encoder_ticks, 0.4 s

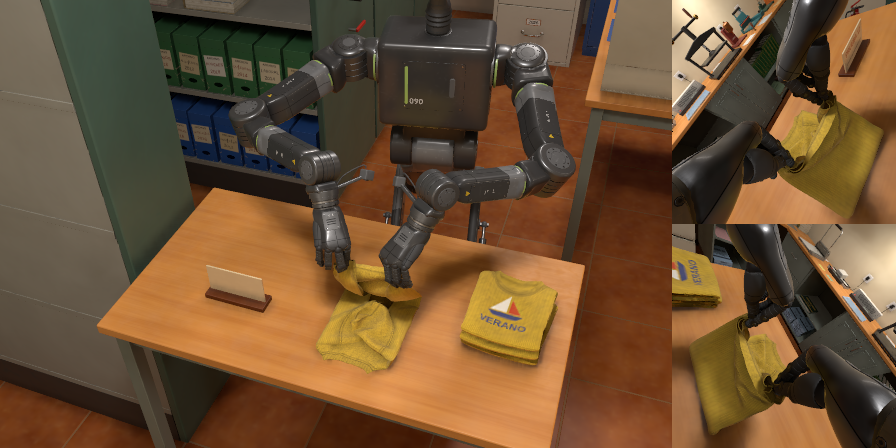R joints 78 40 -75 93 65 -67 28, 559 -145 159, -6 -2 -100, 90 42 -7, 0, tips 17 47 124, 23 54 127, 8 54 126, -13 47 122, -27 49 109. L joints 74 14 -66 74 61 -71 13, 581 -12 158, -6 4 -100, -75 65 7, 0, tips 13 -57 121, 22 -51 126, 2 -52 126, -13 -48 122, -28 -49 109. Torso joints 307. Base. Camera 1717 157 1260, -75 -20 -64, -22 98 -5
2939,2503,1195,3107,2786,1286,2371,0,17,47,124,23,54,127,8,54,126,-13,47,122,-27,49,109,2895,2211,1300,2888,2741,1239,2192,0,13,-57,121,22,-51,126,2,-52,126,-13,-48,122,-28,-49,109,307,0,0,2048

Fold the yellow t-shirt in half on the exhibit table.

2915,2439,1202,2934,2788,1370,2262,0,22,92,96,18,25,112,5,39,118,-13,48,122,-27,49,109,2897,2123,1315,2660,2750,1342,2056,0,22,-90,97,19,-25,112,5,-38,119,-13,-47,122,-28,-50,109,307,0,0,2048
